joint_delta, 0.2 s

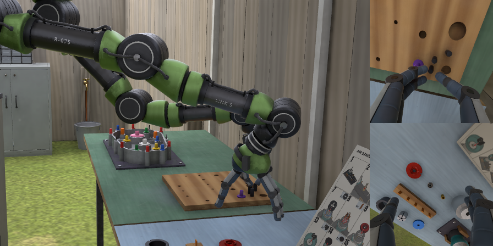R joints 3 73 3 11 -114 18, 708 -237 133, 0 -1 -100, 94 -34 0, 126, tips 0 -75 146, 12 74 147, -12 74 147. L joints -7 39 60 -20 -69 -144, 733 171 70, -8 -3 -100, 89 45 -9, 15, tips 0 17 145, 12 -15 147, -12 -16 147. Torso joints 655. Base. Camera 668 -1392 567, -10 97 -20, 99 11 3

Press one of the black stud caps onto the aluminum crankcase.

L499500491498508505499t500500500i500500500m500501500 B500500500
